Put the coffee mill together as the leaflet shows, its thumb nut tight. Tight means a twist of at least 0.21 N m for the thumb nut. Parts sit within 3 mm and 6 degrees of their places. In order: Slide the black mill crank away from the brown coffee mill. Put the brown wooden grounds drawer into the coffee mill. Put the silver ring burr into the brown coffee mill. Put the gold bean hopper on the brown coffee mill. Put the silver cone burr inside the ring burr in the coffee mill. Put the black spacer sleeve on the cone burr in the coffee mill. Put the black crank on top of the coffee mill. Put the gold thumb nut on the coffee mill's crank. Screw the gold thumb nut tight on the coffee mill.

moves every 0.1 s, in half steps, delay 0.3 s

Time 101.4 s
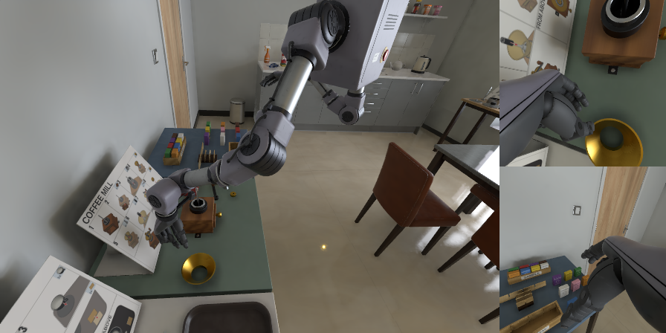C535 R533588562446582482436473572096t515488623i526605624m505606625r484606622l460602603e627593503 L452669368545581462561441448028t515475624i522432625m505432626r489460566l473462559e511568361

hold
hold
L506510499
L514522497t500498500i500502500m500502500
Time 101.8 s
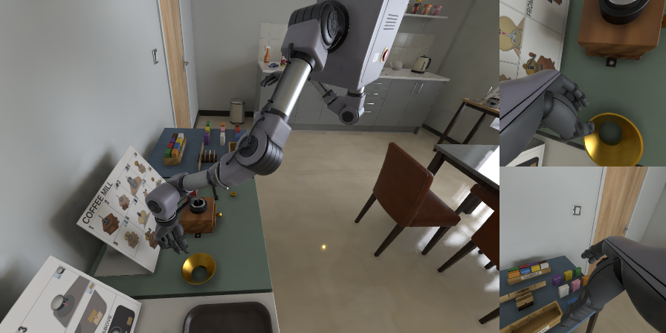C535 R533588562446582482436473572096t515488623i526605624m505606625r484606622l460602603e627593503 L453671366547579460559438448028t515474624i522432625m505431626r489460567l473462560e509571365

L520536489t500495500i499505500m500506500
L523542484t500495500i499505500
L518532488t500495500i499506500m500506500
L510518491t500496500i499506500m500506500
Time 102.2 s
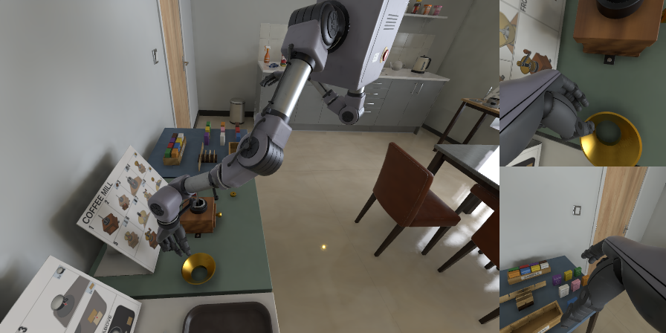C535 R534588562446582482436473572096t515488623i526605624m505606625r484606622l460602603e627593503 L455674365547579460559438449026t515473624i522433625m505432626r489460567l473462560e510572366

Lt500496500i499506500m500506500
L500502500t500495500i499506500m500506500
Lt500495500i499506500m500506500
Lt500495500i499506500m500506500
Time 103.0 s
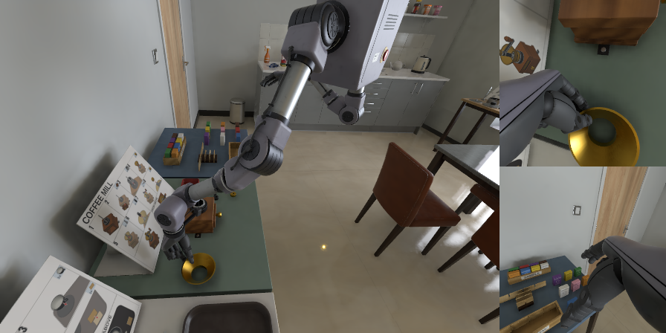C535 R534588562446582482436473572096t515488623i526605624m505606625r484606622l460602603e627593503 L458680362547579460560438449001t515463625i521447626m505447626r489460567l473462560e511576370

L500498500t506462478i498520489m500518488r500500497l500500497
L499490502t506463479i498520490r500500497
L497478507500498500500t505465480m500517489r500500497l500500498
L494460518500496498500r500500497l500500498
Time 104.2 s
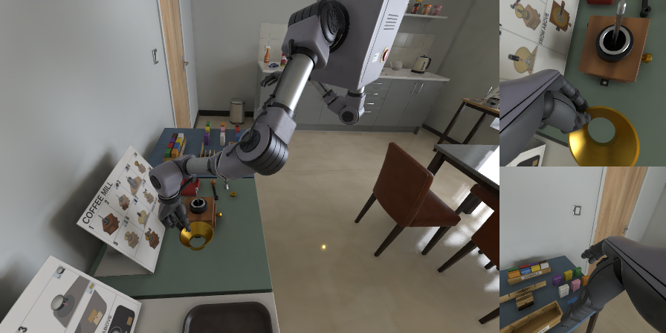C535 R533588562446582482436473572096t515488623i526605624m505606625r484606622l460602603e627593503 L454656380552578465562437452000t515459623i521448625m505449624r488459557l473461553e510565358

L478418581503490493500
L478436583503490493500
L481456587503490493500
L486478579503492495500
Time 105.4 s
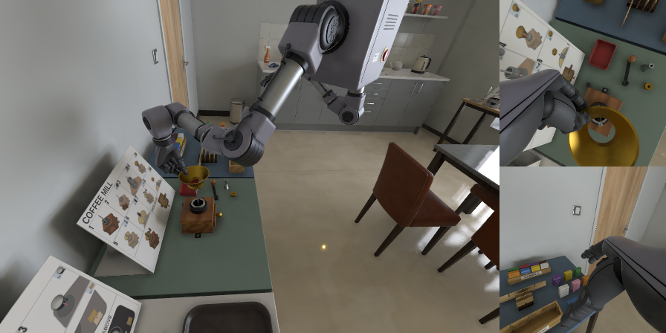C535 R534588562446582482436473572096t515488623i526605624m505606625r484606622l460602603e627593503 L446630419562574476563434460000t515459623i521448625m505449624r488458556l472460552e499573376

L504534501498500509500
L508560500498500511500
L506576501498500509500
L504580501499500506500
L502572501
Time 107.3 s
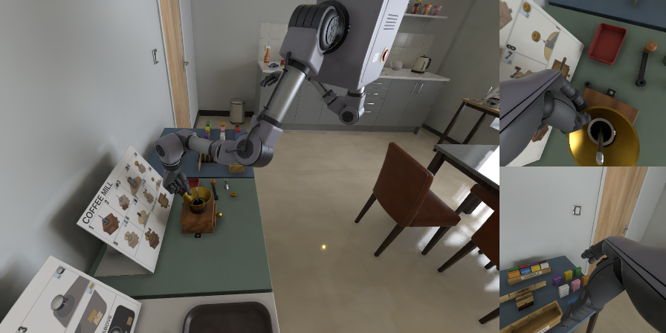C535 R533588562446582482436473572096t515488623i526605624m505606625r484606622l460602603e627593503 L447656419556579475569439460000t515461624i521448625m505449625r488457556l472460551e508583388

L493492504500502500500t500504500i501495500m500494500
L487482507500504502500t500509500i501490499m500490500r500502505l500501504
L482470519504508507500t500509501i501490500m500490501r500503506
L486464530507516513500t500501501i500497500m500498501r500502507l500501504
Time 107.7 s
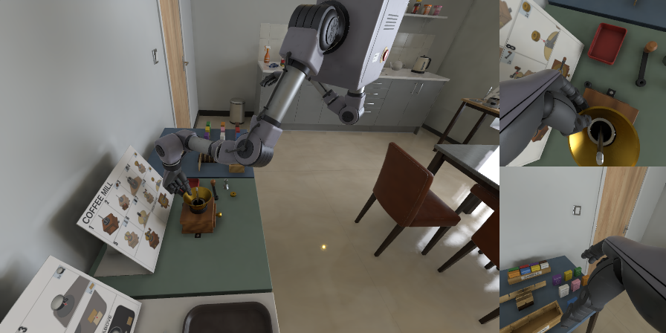C535 R534588562446582482436473572096t515488623i526605624m505606625r484606622l460602603e627593503 L447656419556579475568439460002t515463623i521446625m505447625r488457556l472460551e508583388

L505468548511524520500t500501501i500498501m500498501r500501505l500501504
L529486563514530523500t500504500i500496500m500495500r500500504l500501504
L558512579518534525500t500509500i501492500m500491500l500501504
L576530589522536524500t500507500i501493500m500492500l500501502
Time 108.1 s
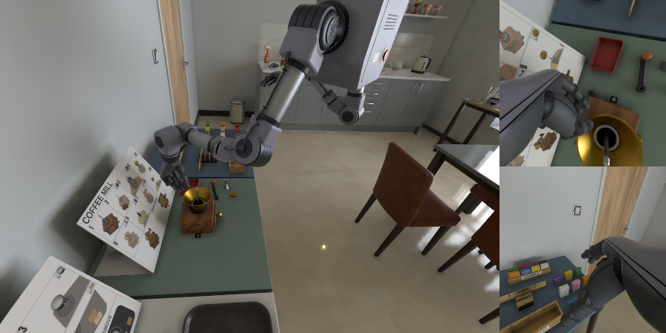C535 R533588562446582482436473572096t515488623i526605624m505606625r484606622l460602603e627593503 L443649424548584473569445452017t515470624i522437625m505438625r489460563l473461555e507583388

L587536592522536524500r500500501
L589536592523534521500i500498500
L589536592525534519500
L591536590527536518500
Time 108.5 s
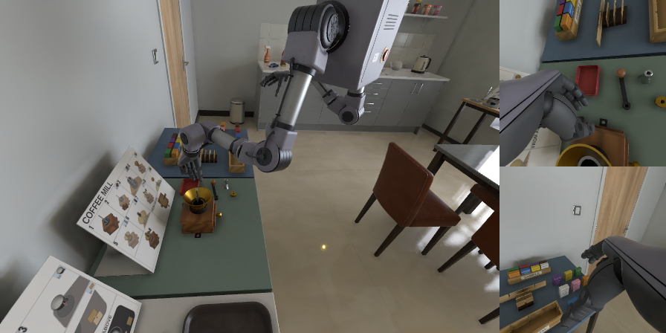C535 R534588562446582482436473572096t515488623i526605624m505606625r484606622l460602603e627593503 L456652442524594476561466428033t515477625i523430625m505430626r489460565l473462559e522589392

L577534576526530514500
L562532563523526511500
L538524540514516507500
L522514522509508504500
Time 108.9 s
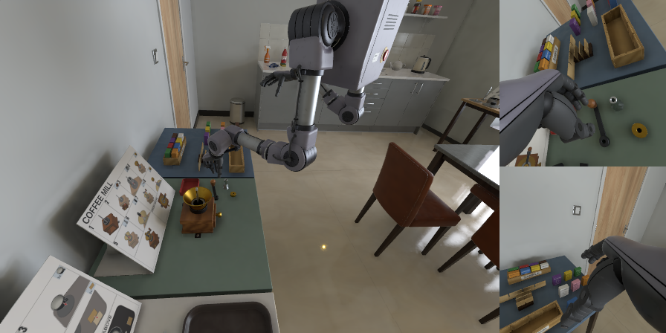C535 R534588563446582482436473572096t515488623i526605624m505606625r484606622l460602603e627593503 L474660463505599490543489411034t515478625i523429625m505429626r489460566l473462559e545593403

L511506510504504501500
hold
hold
hold
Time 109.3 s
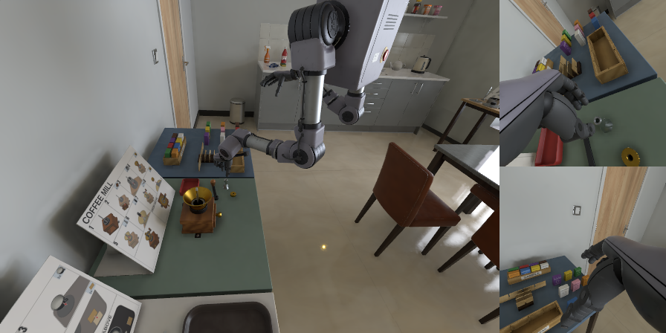C535 R533588562446582482436473572096t515488623i526605624m505606625r484606622l460602603e627593503 L481665471499600500534500406034t515478625i523429625m505429626r489460566l473462559e553593408

L500516498
L498534499t500497500i500502500m500502500
L500548498t500494500i500505500m500506500
L500554500
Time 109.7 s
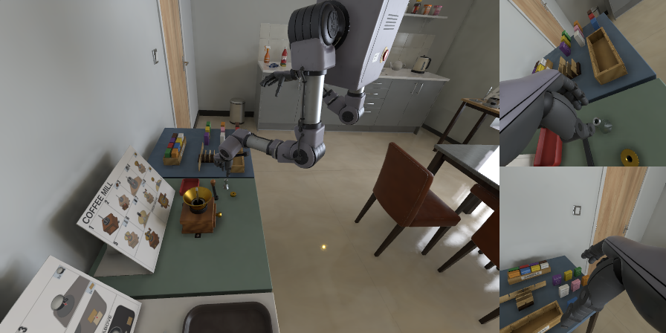C535 R534588562446582482436473572096t515488623i526605624m505606625r484606622l460602603e627593503 L481665471500600500533500406034t515478625i523429625m505429626r489460566l473462559e553593408

L501544498t500495500i499505500m500506500
L500524498t500495500i499505500m500506500
L500510500i499505500m500506500
L500502500t500495500i499506500m500506500
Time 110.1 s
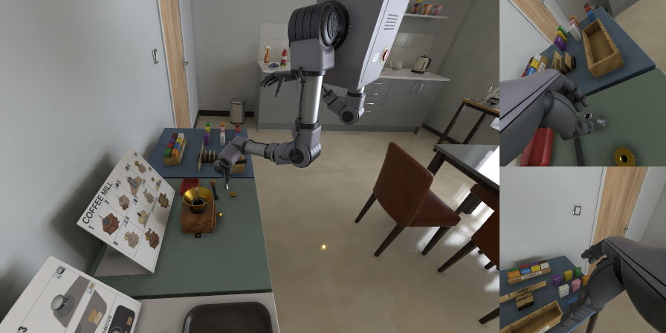C535 R534588562446582482436473572096t515488623i526605624m505606625r484606622l460602603e627593503 L481676471500600500533500406024t515472625i522433625m505434626r489460566l473462559e550594409

L500500500t500495500i499506500m500505500
Lt500497500m500501500
Lt502486495i499507497m500507496r500500499l500500499
Lt503473488i499512494m500513492r500500497l500500497
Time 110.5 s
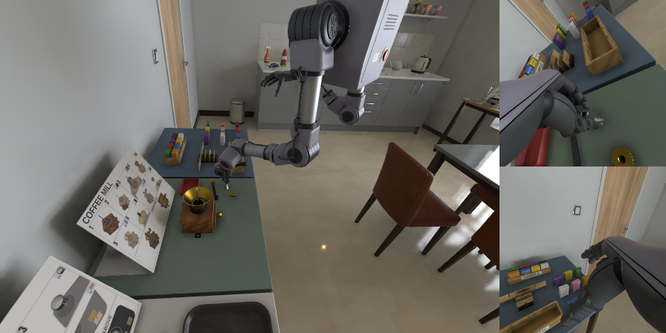C535 R533588562446582482436473572096t515488623i526605624m505606625r484606622l460602603e627593503 L481677471500600500533500406013t515468625i522439626m505440626r489460566l473462559e549594410

Lt503478491i499510496m500511495
Lt502482493i499509497m500509496r500500497
Lt502479492i499511496m500511495r500500497l500500498
Ll500500498
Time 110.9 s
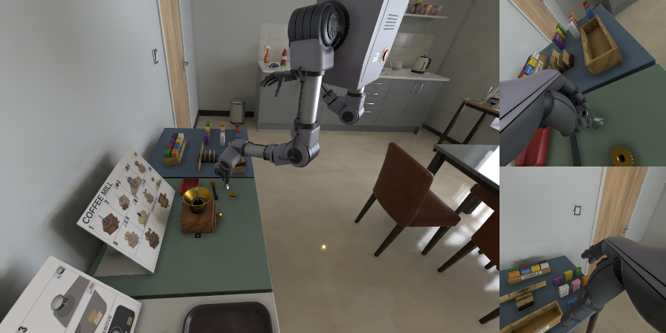C535 R534588562446582482436473572096t515488623i526605624m505606625r484606622l460602603e627593503 L481678471500600500533500406009t515465624i522441625m505442625r489460564l473462557e549594410

L500498500t502480492r500500497l500500498
L500488500l500499498
L500474498500496500500r500499497l500499498
L497452495500488500500
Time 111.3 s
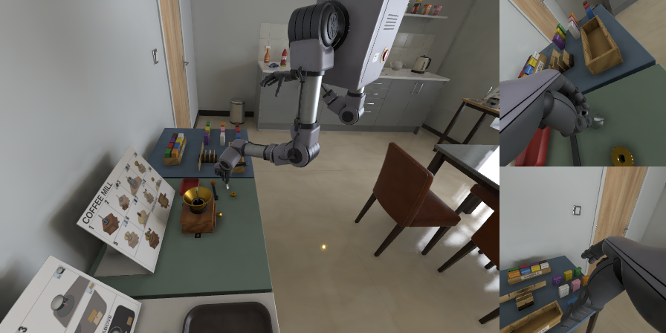C535 R534588562446582482436473572096t515488623i526605624m505606625r484606622l460602603e627593503 L481678471500600500533500406009t515465624i522441625m505442625r489460561l473462555e549594410

L493432489500478500500r500499498l500499498
L487418470500468500500t502477491i499513495m500512494r500499498
L480412451500462500500t502474489i499514494m500514493
L471416429500460500500t503472487i499516494m500515492r500499499l500499499
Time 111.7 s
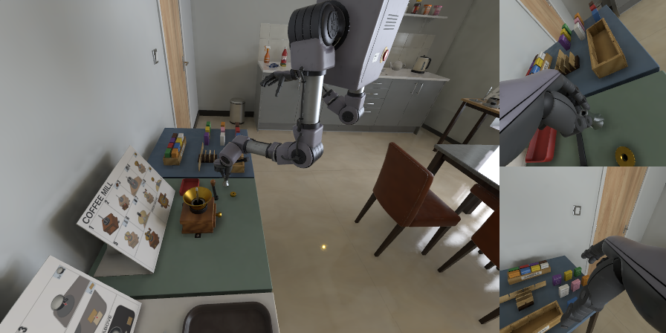C535 R534588562446582482436473572096t515488623i526605624m505606625r484606622l460602603e627593503 L481670470500600500539500408009t515465624i522441625m505442625r488459558l473461553e552593408

L464420416500456500500i499515494
L460424409500456500500
L458424407500456500500t504473488r500499500
L458426409500458500500
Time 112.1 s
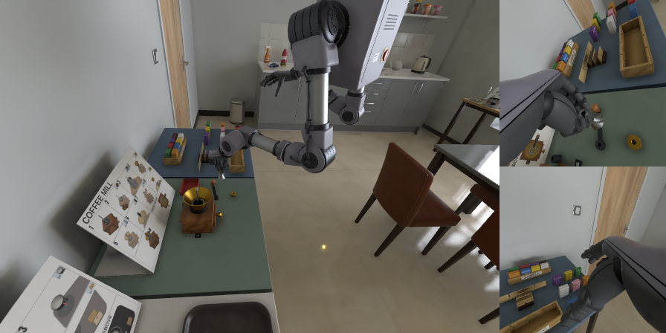C535 R534588562446582482436473572096t515488623i526605624m505606625r484606622l460602603e627593503 L476651458500600500564500423008t514464624i522441625m505442625r488458556l472460551e558591398

L456428410498456500500t503474488i499514494
L455444406498456500500t503475489m500514493
L457460403500458500500
L463478414500464500500
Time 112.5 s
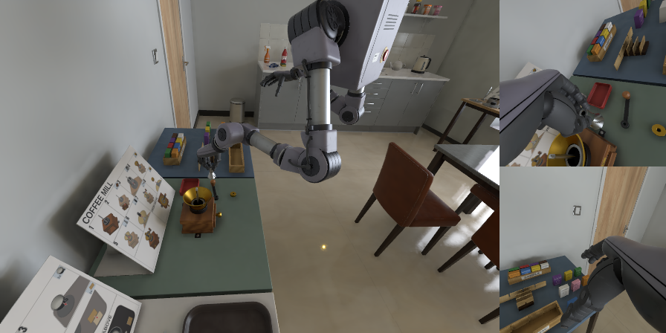C535 R534588562446582482436473572096t515488623i526605624m505606625r484606622l460602603e627593503 L467635438500600501585500448008t515464624i522441625m505442625r488457556l472460551e552584376

L472494433500470500500
L484504459500482500500
L490506474498490500500
hold
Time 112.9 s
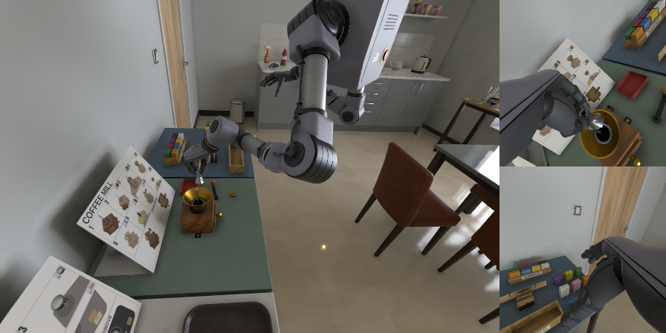C535 R533588562445582482436473572096t515488623i526605624m505606625r484606622l460602603e627593503 L459627418500600500597500475008t515464624i521441625m505442625r488457556l472460551e535565351

L500502498
hold
hold
L500500500500500502500
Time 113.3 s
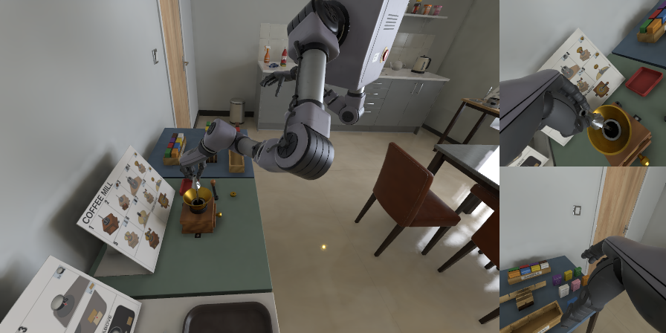C535 R534588562446582482436473572096t515488623i526605624m505606625r484606622l460602603e627593503 L457628414500600500598500481008t515464624i521441625m505442625r488457556l472460551e530558346

L502500500499500504500
L504502499497500505500
L504504501497500507500
L502508501
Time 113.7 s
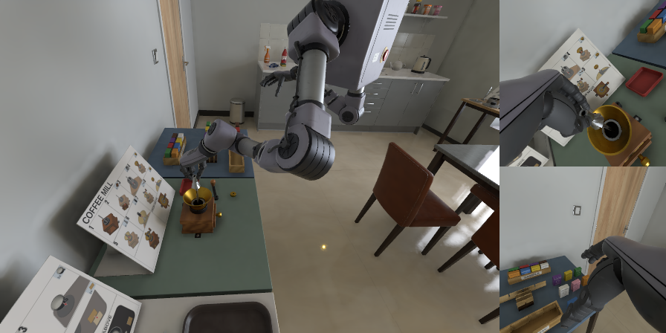C535 R533588562446582482436473572096t515488623i526605624m505606625r484606622l460602603e627593503 L457628414499600500598501481008t515464624i521441625m505442625r488457556l472460551e531559346

L502516500499500504500
L500530500
L500548502
L504580499
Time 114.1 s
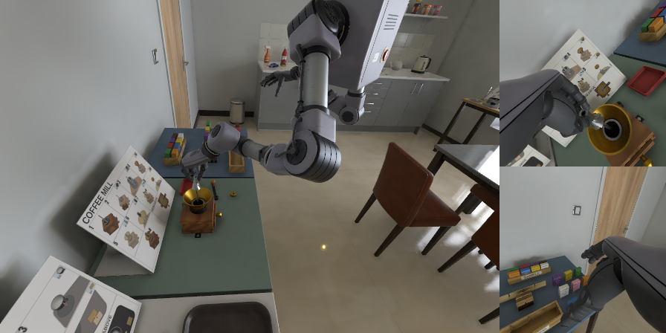C535 R534588562446582482436473572096t515488623i526605624m505606625r484606622l460602603e627593503 L458630414495600498598504481008t515464624i521441625m505442625r488457556l472460551e536562349

L506602501t505472487m500515492
L502592501
L501576498
L501550498
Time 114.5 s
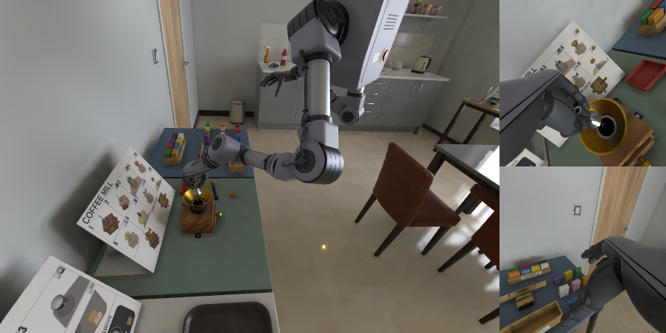C535 R534588563446582482436473572096t515488623i526605624m505606625r484606622l460602603e627593503 L458643414495600498598505481008t514465624i521442624m505442625r488457556l472460551e543571357

L502526500
L500510500
hold
hold
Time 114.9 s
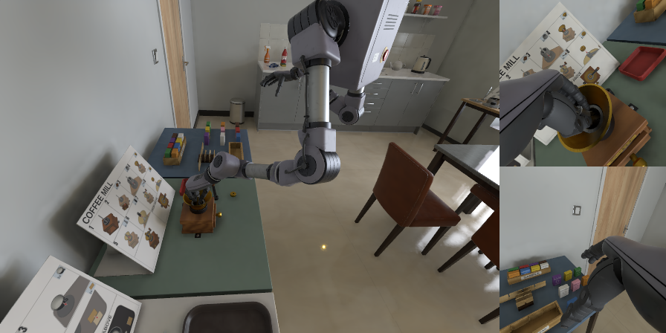C535 R533588563446582482436473572096t515488623i526605624m505606625r484606622l460602603e627593503 L458657414494600498598505481008t515465624i521442624m505442625r488457556l472460551e547579367

hold
L500500500t502485495i499507498m500508497
L500502500t499500500i500501500m500501500
Lt500501500i500499500m500499500
L500498500
L500488498t500500499i500499499m500499499
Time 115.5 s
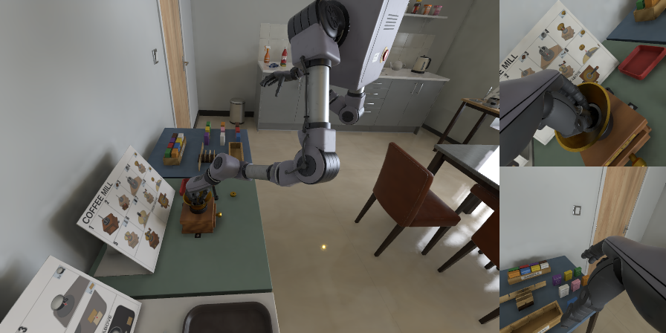C535 R533588562446582482436473572096t515488623i526605624m505606625r484606622l460602603e627593503 L458658414494600498598505481009t515465624i522441625m505442625r488457556l472460551e547580368

L500474498500502500500i500499500
L498448499500508498500t500502500i500497500m500497500
L496422499500514498500t500503500m500496500r500501501l500501501
L496402501499520496500r500501505l500501504
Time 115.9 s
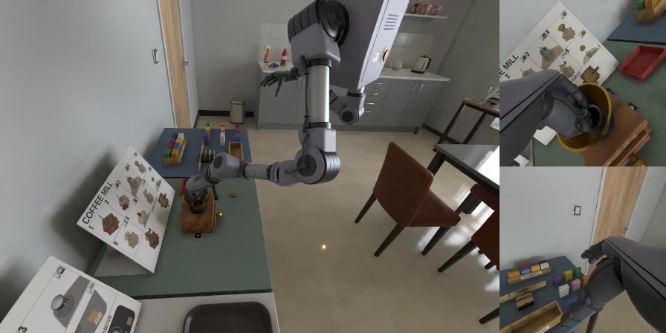C535 R534588562446582482436473572096t515488623i526605624m505606625r484606622l460602603e627593503 L458656414494600498598505481013t514468624i522439624m505440625r488457556l472460551e547579367

L497394507499528494500m500498500r500501505l501503505
L496406517498542492500t501501501r500501505l501502506
L492432529498554490500i500499501r500501505l500501505
L488468538495562489500r500501504
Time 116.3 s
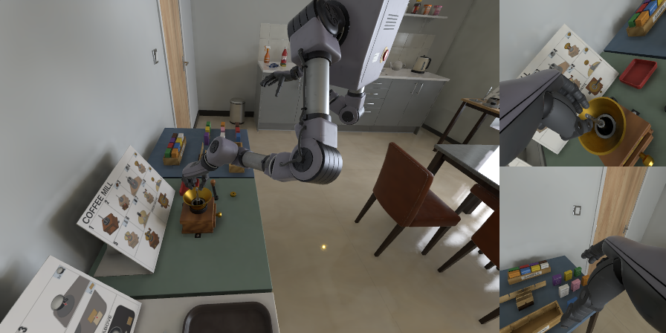C535 R534588563446582482436473572096t515488623i526605624m505606625r484606622l460602603e627593503 L458638414496600498595503469019t514470624i522437625m505436625r488458559l473461553e541569355

L483494541493568489500r500501503
L480514538492566492500t500503500i500497500m500497500r500501502
L474526531492564494500t500506500i501494500m500494501
L473536527492562494500t500507500i501493500m500493500
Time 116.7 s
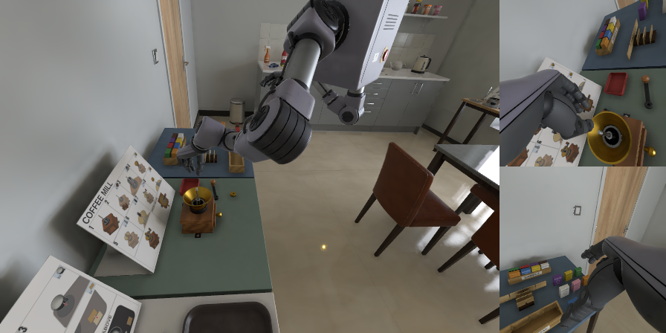C535 R533588562446582482436473572096t515488623i526605624m505606625r484606622l460602603e627593503 L456626420502600495574496433021t515471625i522435626m505436625r489459565l473462559e515546342

L473542525490560494500m500495500
L464558521489566496500t500503500
L455574519487576497500
L455586519487576499500
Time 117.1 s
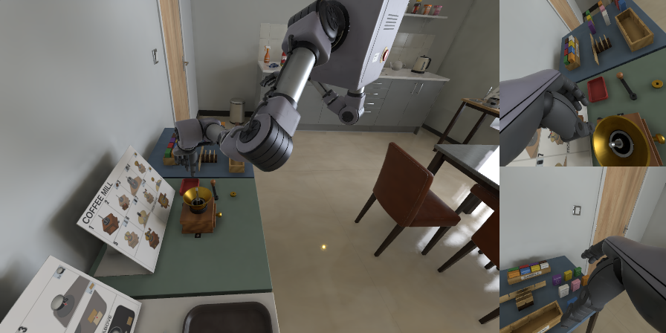C535 R533588562446582482436473572096t515488623i526605624m505606625r484606622l460602603e627593503 L450633426503599488535488407033t515477625i523429626m505429625r489460566l473462559e510557351

L461596517488572501500
L474594510490558502500
L486584503492542502500
L493566497493526504500
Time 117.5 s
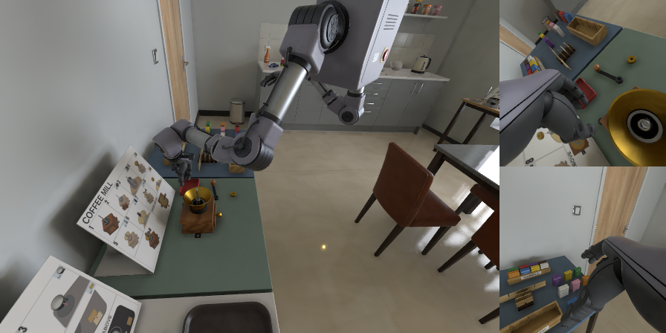C535 R533588562446582482436473572096t515488623i526605624m505606625r484606622l460602603e627593503 L441650430496598480482479404036t515479625i523428626m505428625r489460566l473462559e506577377

L498542499495514503500
L500524498
hold
L500502498
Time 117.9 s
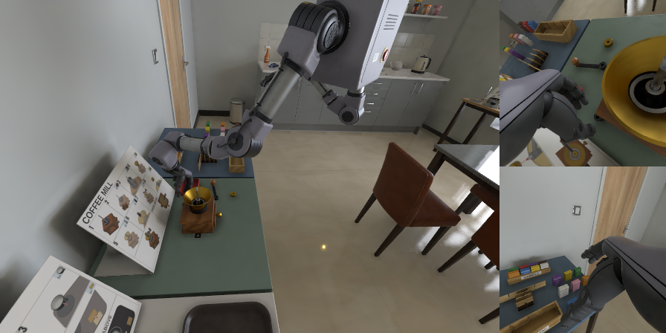C535 R533588562446582482436473572096t515488623i526605624m505606625r484606622l460602603e627593503 L438666431489597478456475414036t515479625i523428626m505428625r489460566l473462559e500583399

hold
hold
L501512498
L501530498t500498500i500502500
L501548498t500495500i500505500m500504500
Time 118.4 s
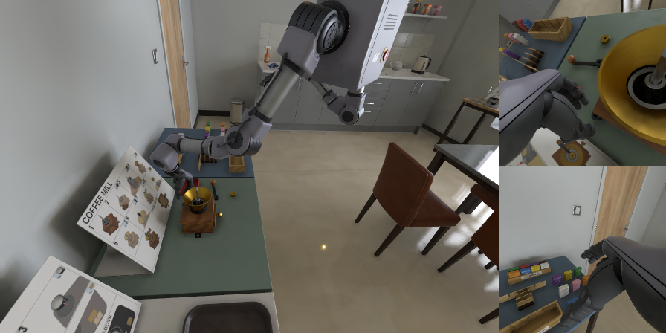C535 R534588562446582482436473572096t515488623i526605624m505606625r484606622l460602603e627593503 L438668431488597477455474414036t515479625i523428626m505428625r489460566l473462559e500583402

L500562498t500492500i499508500m500507500
L500556498t500490500i499510500m500510500
L500534500t500489500i499507500m500511500
L500514500t500496500i499507500m500505500
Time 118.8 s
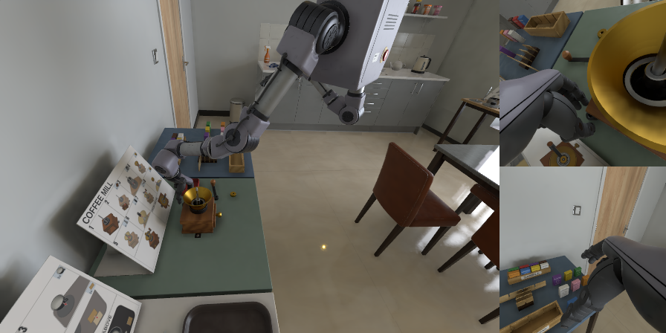C535 R534588562446582482436473572096t515488623i526605624m505606625r484606622l460602603e627593503 L438676430488597477455474414030t515476625i522431626m505430625r489460566l473462559e498583406

L500506500t500499499i500503499m500500499
Lt502484494i499509497m500506497r500500498l500500499
Lt503470487i499513494m500511494r500500497l500500497
Lt503473489i499512495m500511495
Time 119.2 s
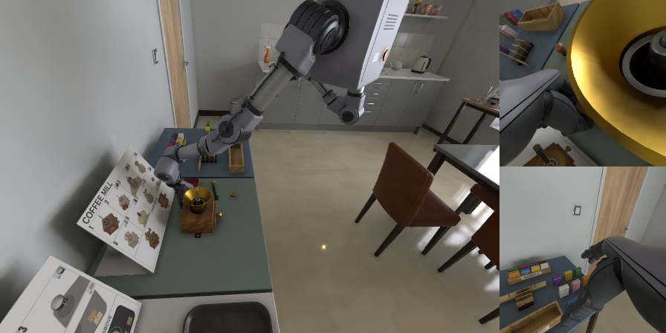C535 R533588562446582482436473572096t515488623i526605624m505606625r484606622l460602603e627593503 L438683430488597477455474414015t515469625i522440626m505439626r489460566l473462559e492580415

Lt504471487i499516493m500514493r500500497
Lt505468485i498519492m500517492r500500497l500500498
Lt506465482i498521491m500519490l500500498
Lr500500497l500500498
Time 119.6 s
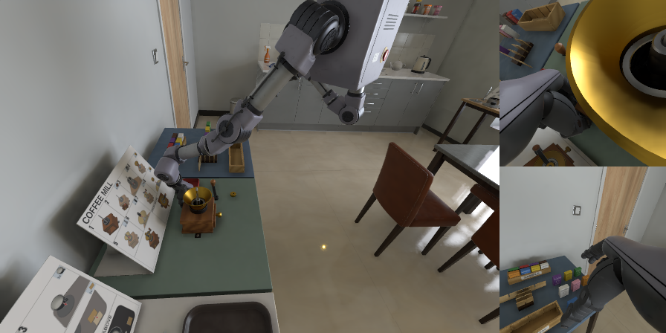C535 R533588562446582482436473572096t515488623i526605624m505606625r484606622l460602603e627593503 L438683430488597477455474414011t514465623i522440625m505439625r489460563l473462556e492580415

Lt506466483l500499498
Lt506468484i498520492m500518491r500499497l500499498
L500496498
L498486500t505469485i498519492r500499498l500499498
